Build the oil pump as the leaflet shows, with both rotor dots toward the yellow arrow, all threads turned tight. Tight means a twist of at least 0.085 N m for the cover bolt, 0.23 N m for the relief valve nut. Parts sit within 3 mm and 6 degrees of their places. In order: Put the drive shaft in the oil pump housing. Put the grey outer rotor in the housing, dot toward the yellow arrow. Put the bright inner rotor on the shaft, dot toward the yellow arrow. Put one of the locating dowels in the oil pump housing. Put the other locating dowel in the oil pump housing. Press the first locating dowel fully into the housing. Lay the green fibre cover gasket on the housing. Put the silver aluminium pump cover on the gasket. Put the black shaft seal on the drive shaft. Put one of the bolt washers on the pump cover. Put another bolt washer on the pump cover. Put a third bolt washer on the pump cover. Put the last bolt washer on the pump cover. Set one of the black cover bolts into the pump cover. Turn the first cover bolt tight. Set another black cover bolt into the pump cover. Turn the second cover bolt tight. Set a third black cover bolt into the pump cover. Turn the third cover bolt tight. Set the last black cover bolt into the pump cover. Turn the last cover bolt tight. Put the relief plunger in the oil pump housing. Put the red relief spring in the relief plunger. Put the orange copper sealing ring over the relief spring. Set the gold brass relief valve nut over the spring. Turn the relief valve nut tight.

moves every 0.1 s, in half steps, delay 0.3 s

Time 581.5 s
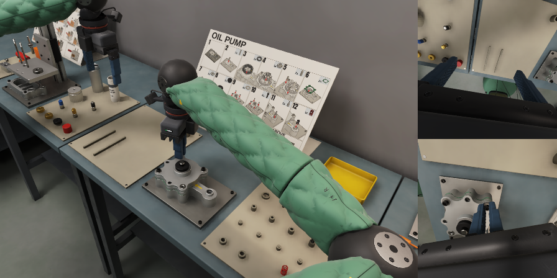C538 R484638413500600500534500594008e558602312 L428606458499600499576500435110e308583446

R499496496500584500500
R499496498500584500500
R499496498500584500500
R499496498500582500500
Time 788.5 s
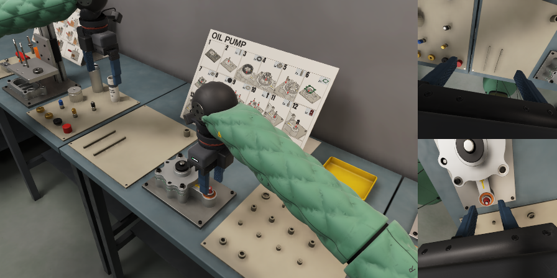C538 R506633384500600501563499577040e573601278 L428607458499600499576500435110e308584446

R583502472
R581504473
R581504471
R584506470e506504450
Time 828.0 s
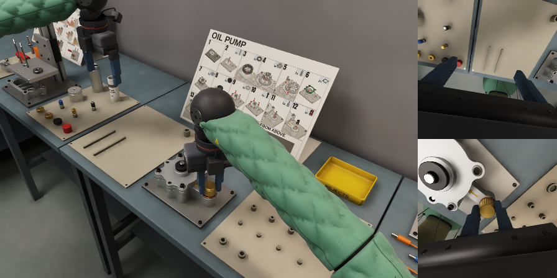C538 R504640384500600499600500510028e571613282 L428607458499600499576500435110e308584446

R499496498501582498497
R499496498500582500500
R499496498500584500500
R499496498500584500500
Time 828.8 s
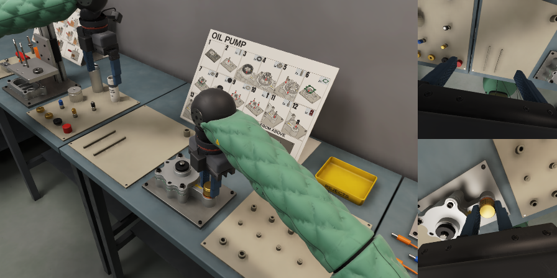C538 R504640383500600499546499411028e571614282 L428607458499600499576500435110e308584446

R501496498500584500497
R501496498500572500497
R501496498500542500497
R501496498501514498497
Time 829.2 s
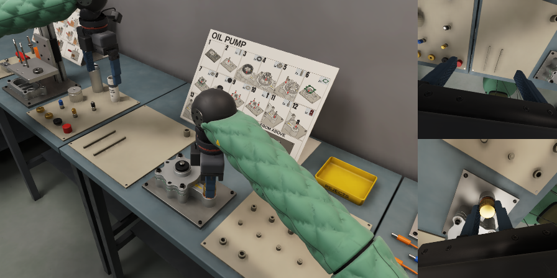C538 R503640383499600499489499401028e571615282 L428607458499600499576500435110e308584446

R501496498501502498497
hold
hold
hold
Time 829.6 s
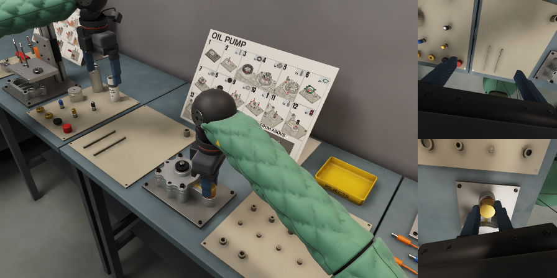C538 R503640383500600500463500407028e571615282 L428607458499600499576500435110e308584446

R501498498500500500516
hold
hold
hold
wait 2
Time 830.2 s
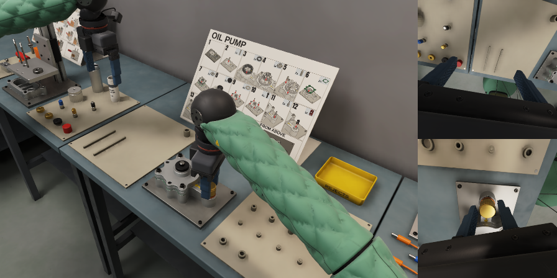C538 R503640383500600499463499407044e571615282 L428607458499600499576500435110e308584446

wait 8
R499496496500490500500
R499496496500466500500
R499496498500446500500
R501498498500438500500
R501498498500436500500
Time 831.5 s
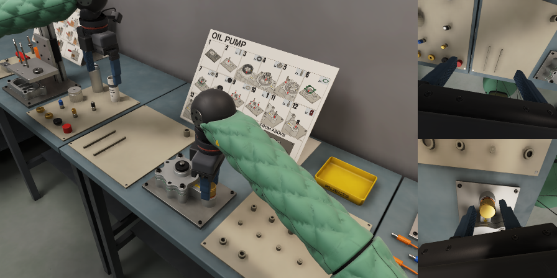C538 R503640383500600499473499404044e571615282 L428607458499600499576500435110e308584446

R501498498502434501500
R501498498502434501500
R501498496500436500500
R499496496500434500500
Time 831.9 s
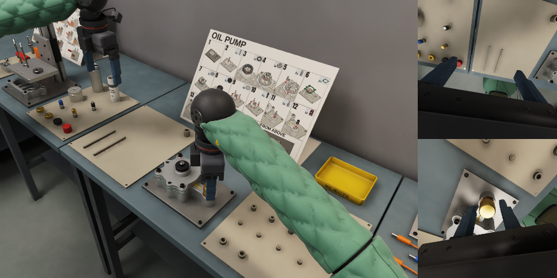C538 R504640383500600499518499402044e571615282 L428607458499600499576500435110e308584446

R499496498500434500500
R501498498500436500500
R501498498500438500500
R501498498500436500500
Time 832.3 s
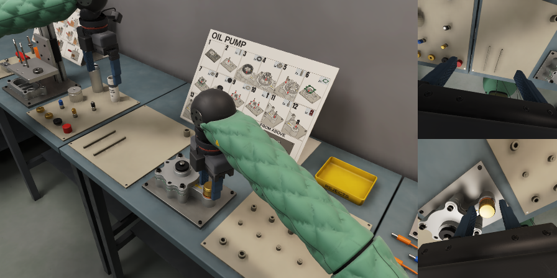C538 R504640383500600500561500421044e571615282 L428607458499600499576500435110e308584446

R501498498500434500500
R501498498500436500500
R499496498500436500500
R499496498500436500500
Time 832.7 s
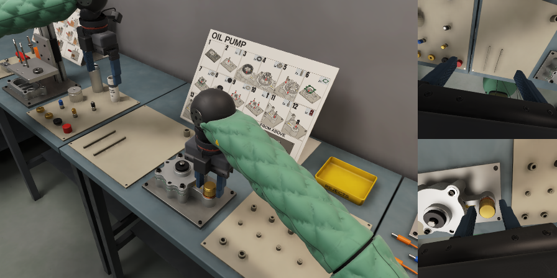C538 R504640384501600499590499456044e571615282 L428607458499600499576500435110e308584446

R499498498500434500500
R501498496500436500500
R501498496500436500500
R501498496501436502500
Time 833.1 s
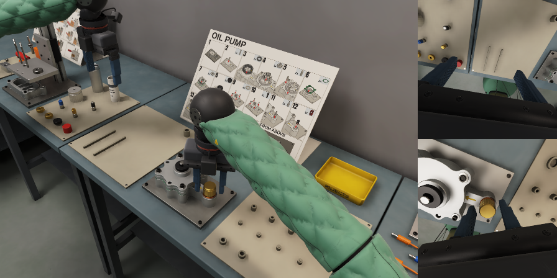C538 R504640384501600499600499501044e571614283 L428607458499600499576500435110e308584446

R499498498499434502500
R501496498500436500500
R500496500500436500500
R501498498500436500500
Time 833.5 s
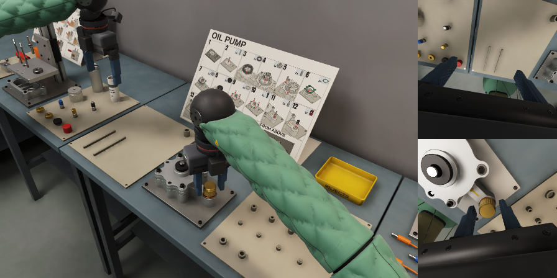C538 R504640385500600500589500545044e571614282 L428607458499600499576500435110e308584446

R499498498500434500500
R499498496502434501500
R499496498502444501500
R501496498500468500500
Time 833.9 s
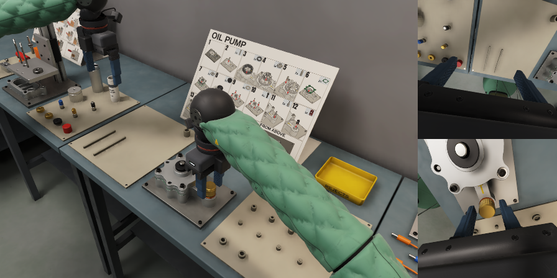C538 R503640385501600500559500581044e571614283 L428607458499600499576500435110e308584446

hold
hold
hold
R501498496
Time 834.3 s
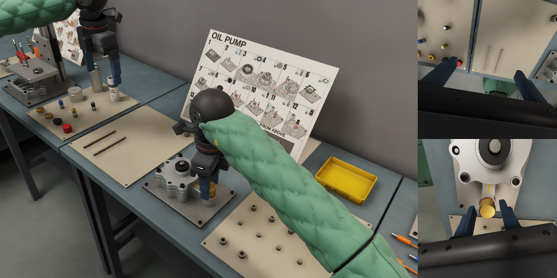C538 R503640385500600500536500593044e571614282 L428607458499600499576500435110e308584446

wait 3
R499498498500500500497
R499498498500500500497
hold
R501496498500500500497
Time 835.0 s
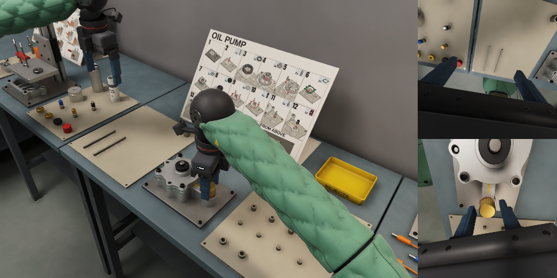C538 R503640385500600500537500593044e571614282 L428607458499600499576500435110e308584446

hold
R501496498500500500497
hold
R501498498502500501497
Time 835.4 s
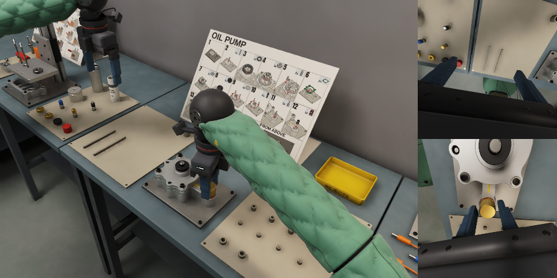C538 R503640385500600500537500593038e571614282 L428607458499600499576500435110e308584446

hold
R499498496500500500497
hold
R501498498500500500497
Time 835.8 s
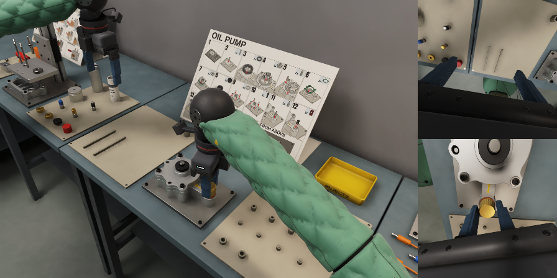C538 R503640385500600500537500593032e571614282 L428607458499600499576500435110e308584446

hold
R501498498500500500497
hold
R501498498500500500497
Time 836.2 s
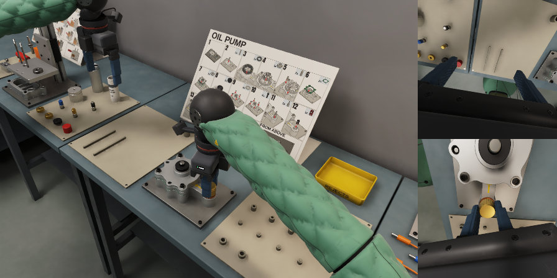C538 R503640385500600500537500593029e571614282 L428607458499600499576500435110e308584446

R501498498500500500497
R501498498500500500497
R501498498500500500497
R501496498500500500497
R501496498500500500497
R501496498500500500497
R501496498500500500497
R499496498500500500497
R499496498500500500497
R499496498500500500497
R499496498500500500497
R501496498500500500497
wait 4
R499496498502512501500
R499498498502544501500
R499498498500572500500
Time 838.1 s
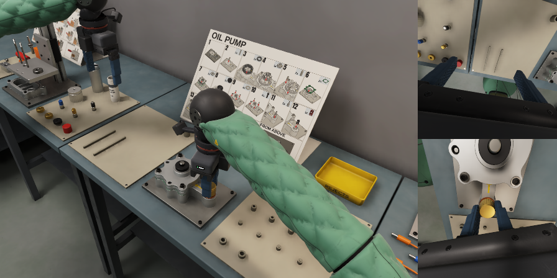C538 R503640385500600500537500593028e571614282 L428607458499600499576500435110e308584446

R501498498500582500500
R501498498500582500500
R501498498500584500500
R499498498500584500500
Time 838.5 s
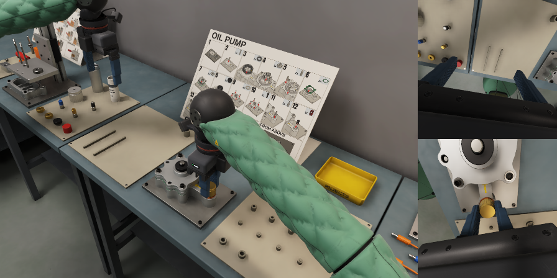C538 R503640385500600500566500575028e571614283 L428607458499600499576500435110e308584446

R499498498500584500500
R499498498500582500500
R501496496500582500500
R501496496500584500497
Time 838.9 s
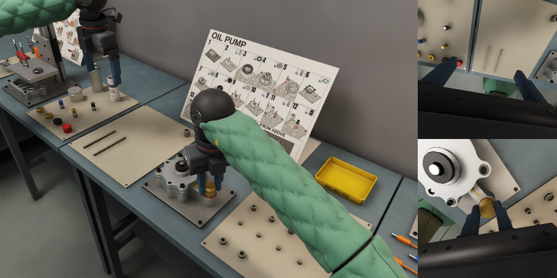C538 R504640385500600500597500524028e571615283 L428607458499600499576500435110e308584446

R501496496501584498497
R501496498501584498497
R499496498500584500500
R499496498500584500500
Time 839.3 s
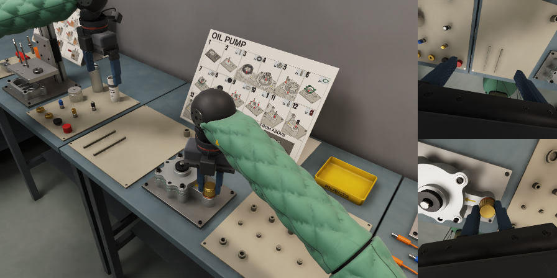C538 R504640384500600499594500466028e570616283 L428607458499600499576500435110e308584446

R501496498500584500500
R501496498500582500500
R501496498500582500497
R501496498500584500497
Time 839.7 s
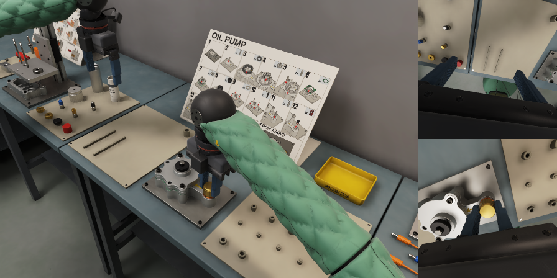C538 R504640383500600499558499418028e570617283 L428607458499600499576500435110e308584446

R499496498500586500497
R499496498500584500497
R499496498500570500497
R499496498500540500497
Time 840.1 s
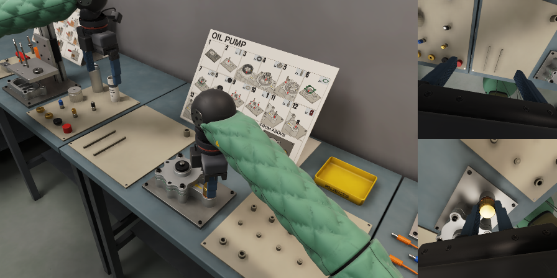C538 R504640383500600499502499400028e570618283 L428607458499600499576500435110e308584446

R501496498500514500497
R501496498500502500497
R501496498500498500497
R499496498500498500497
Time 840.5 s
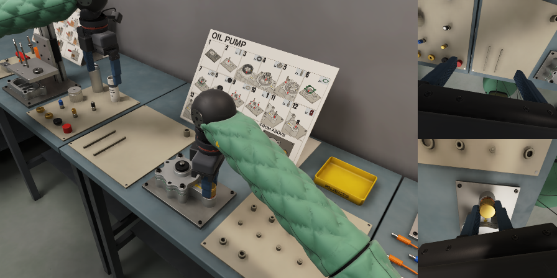C538 R503640383500600500462499407028e570619283 L428607458499600499576500435110e308584446

R501498498500500500516
hold
hold
hold
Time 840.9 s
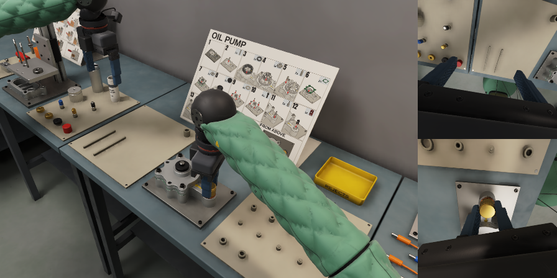C538 R503640383500600499463499407028e570619283 L428607458499600499576500435110e308584446

hold
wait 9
R499496498500492500500
R499496498500468500500
R499498496500446500500
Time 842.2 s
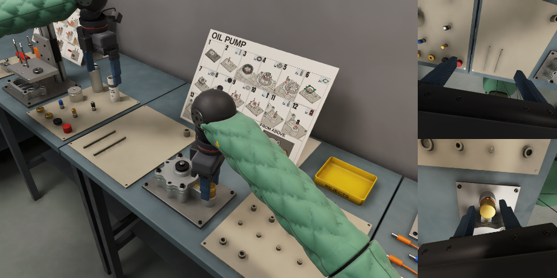C538 R503640383500600499463499407044e570619283 L428607458499600499576500435110e308584446

R501498496500436500500
R501498498502434501500
R501496498502436501500
R501498498500434500500
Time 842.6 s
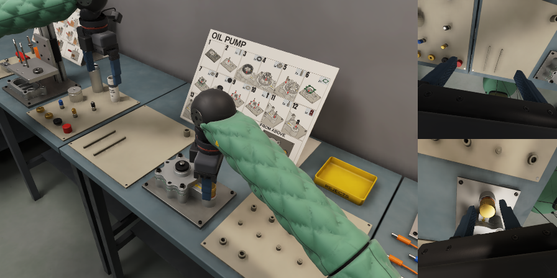C538 R503640383500600499488499401044e570618283 L428607458499600499576500435110e308584446

R501498498500434500500
R499498498500434500500
R499496498500436500500
R499496498500436500500
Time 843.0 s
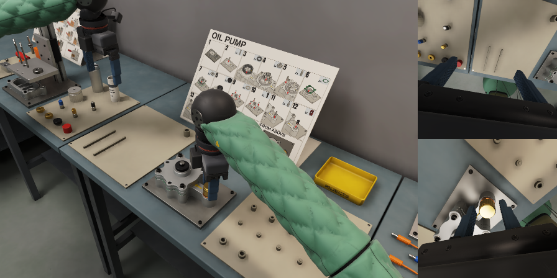C538 R504640383500600499534499406044e570618283 L428607458499600499576500435110e308584446

R501498496500436500500
R501498496500436500500
R501498498500436500500
R499498498500434500500
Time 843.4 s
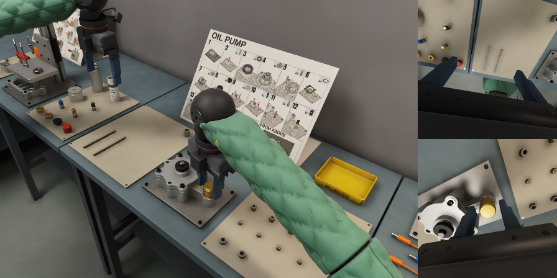C538 R504640384500600499573499431044e570617283 L428607458499600499576500435110e308584446

R499498498500436500500
R501496498500436500500
R501496498500436500500
R501496496502436501500
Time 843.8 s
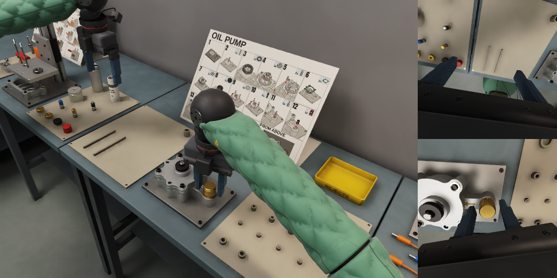C538 R504640384501600499596499471044e570617283 L428607458499600499576500435110e308584446

R501498496502434501500
R501498498500434500500
R501498498500438500500
R501496498500438500500
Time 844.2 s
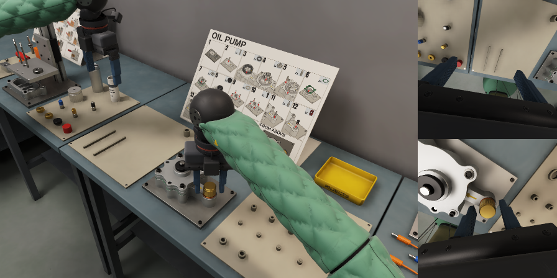C538 R504640384501600500598499518044e570616283 L428607458499600499576500435110e308584446

R501496496500434500500
R501496498500436500500
R501498498500436500500
R501498498500436500500
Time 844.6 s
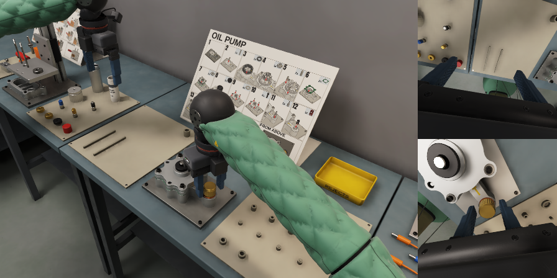C538 R504640385501600500580499560044e571616283 L428607458499600499576500435110e308584446

R499498498500444500500
R499496498500468500500
hold
hold
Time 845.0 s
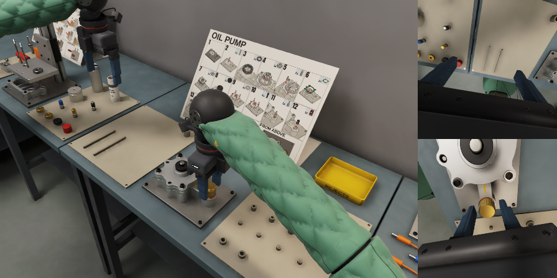C538 R503640385501600500545499589044e571615283 L428607458499600499576500435110e308584446

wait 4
R501498498500500500497
R501498498500500500497
hold
R499496498500500500497
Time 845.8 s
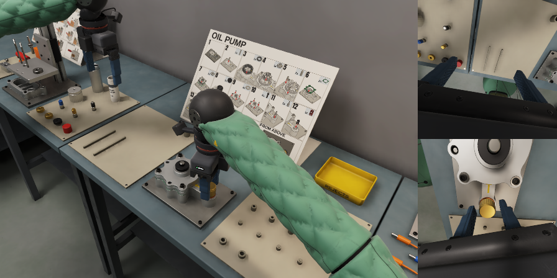C538 R503640385501600500538500593044e571615283 L428607458499600499576500435110e308584446

hold
R501498498502500501497
R501498496
R501498496500500500497
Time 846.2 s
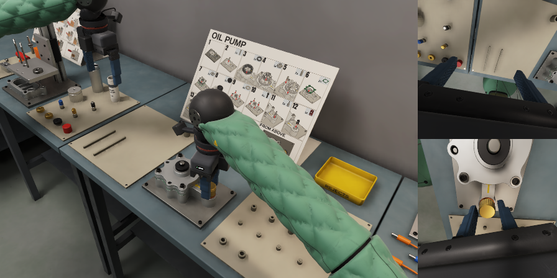C538 R503640385501600500538500593038e571615283 L428607458499600499576500435110e308584446

hold
R501498498500500500497
hold
R499496498500500500497
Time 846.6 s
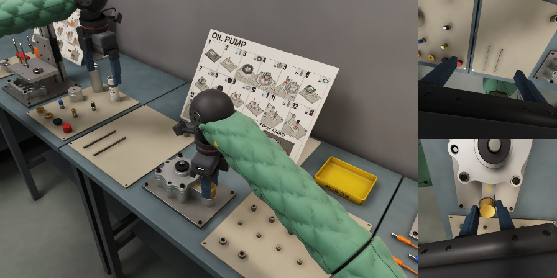C538 R503640385501600500538500593032e571615283 L428607458499600499576500435110e308584446

R499496498
R499496498500500500497
R499496498500500500497
R499496498502500501497
R501496498502500501497
hold
R501496498500500500497
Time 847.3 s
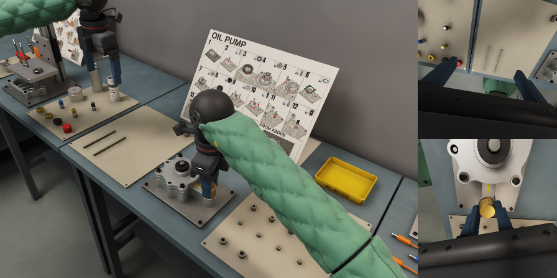C538 R503640385501600500538500593028e571615282 L428607458499600499576500435110e308584446

R501496498500500500497
hold
R501496498500500500497
R499496498500500500497
hold
R499496498500500500497
R501496498500500500497
R501496498500500500497
R501496498500500500497
R501496498500500500497
R501496498500500500497
R501496498500500500497
R501496498500500500497
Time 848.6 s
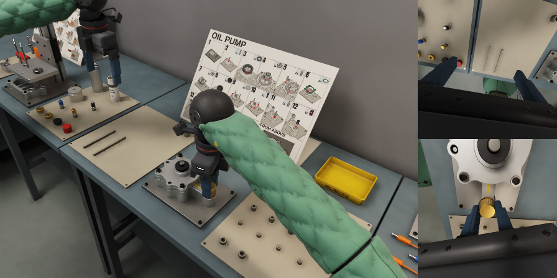C538 R503640385501600500538500593028e571615283 L428607458499600499576500435110e308584446

R501496498500500500497
R501496498500500500497
R499496498500500500497
R499496498500512500500
R499496498500542500500
R499496498500570500500
R499496498502584501500
R499496498502584501500
R499496498500584500500
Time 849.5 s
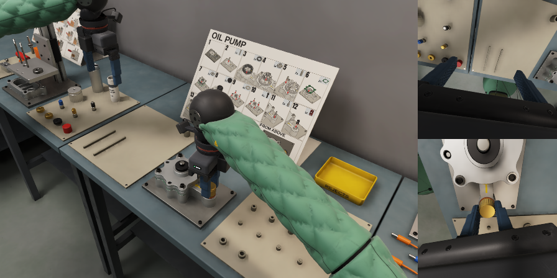C538 R503640385501600500561500579028e570616283 L428607458499600499576500435110e308584446

R501496496500584500500
R501496498500584500500
R501496498500584500500
R499496498500582500500
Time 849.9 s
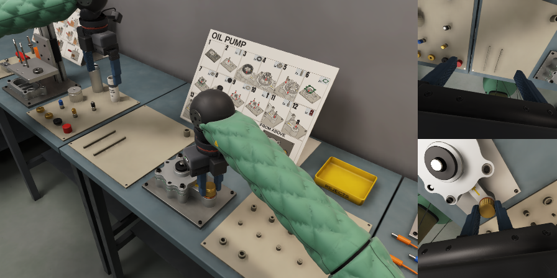C538 R504640384501600499595500532028e570617283 L428607458499600499576500435110e308584446

R499496498502584501500
R499496498502586499500
R499496498500584500500
R499496498500584500500
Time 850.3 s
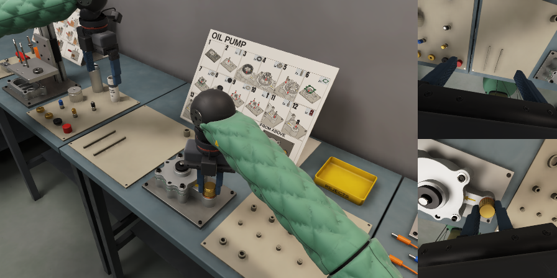C538 R504640384500600499596500473028e570618283 L428607458499600499576500435110e308584446

R501496498500582500500
R501496498500584500500
R501496498500584500500
R501496498500584500497
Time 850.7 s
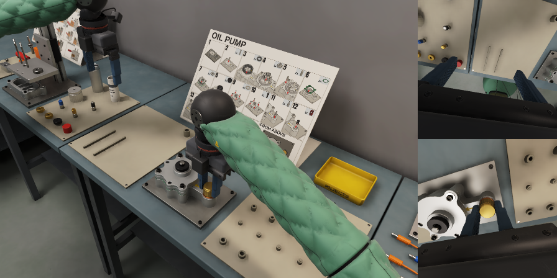C538 R504640383500600499564500423028e570619283 L428607458499600499576500435110e308584446

R501496498500584500497
R501496498500584500497
R501496498500582500497
R501496498500572500497
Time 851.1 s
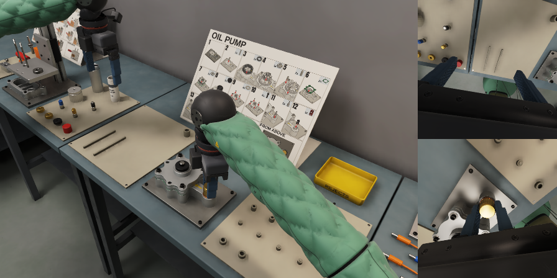C538 R503640383500600499509500400028e570620283 L428607458499600499576500435110e308584446

R501496496500540500497
R499496496500514500497
R499496496500502500497
R499496496500498500497
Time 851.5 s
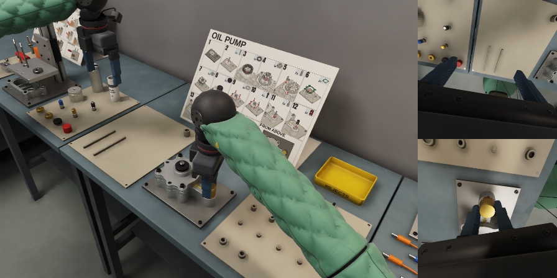C538 R503640383499600500463500407028e570621283 L428607458499600499576500435110e308584446

R501498498500500500516
hold
hold
hold
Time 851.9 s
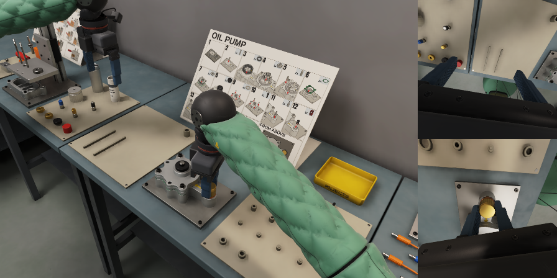C538 R503640383499600500462500408028e570621283 L428607458499600499576500435110e308584446

hold
R499496496
R499496496
hold
hold
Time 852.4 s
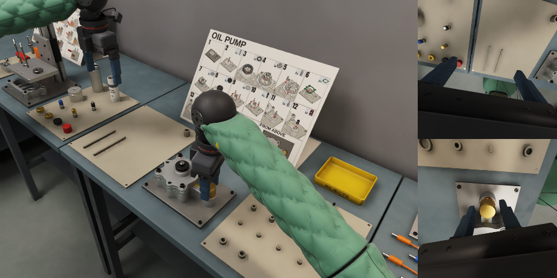C538 R503640383499600500462499408044e570621283 L428607458499600499576500435110e308584446

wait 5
R501498498500490500500
R501498498500466500500
R501496498500446500500
R499496498502436501500
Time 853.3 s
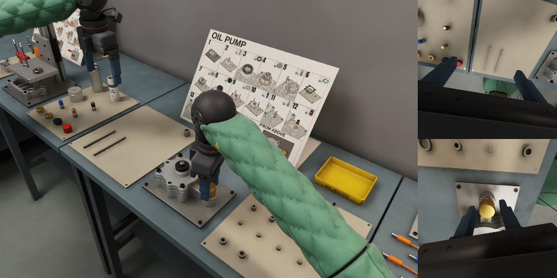C538 R503640383499600500464499407044e570621283 L428607458499600499576500435110e308584446

R499498498502434501500
R501498498500434500500
R501498498500436500500
R501498498500436500500
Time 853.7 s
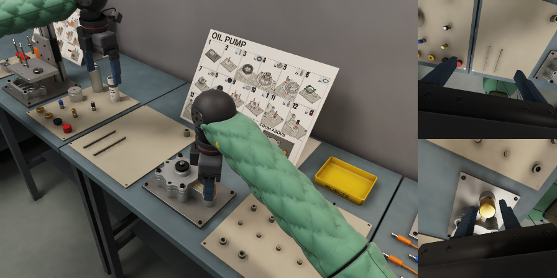C538 R503640383499600500505500400044e570621283 L428607458499600499576500435110e308584446

R499498496500436500500
R501496496500434500500
R501496496500436500500
R501496498500434500500
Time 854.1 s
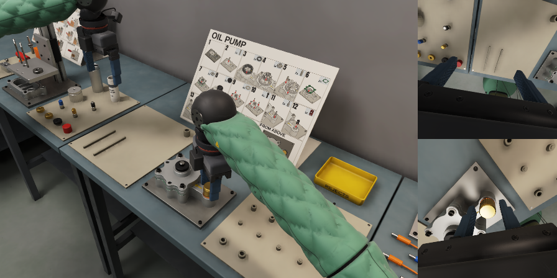C538 R504640383500600499550499413044e570620283 L428607458499600499576500435110e308584446

R501496498500436500500
R501496498502436501500
R501498498502434501500
R501498498500434500500
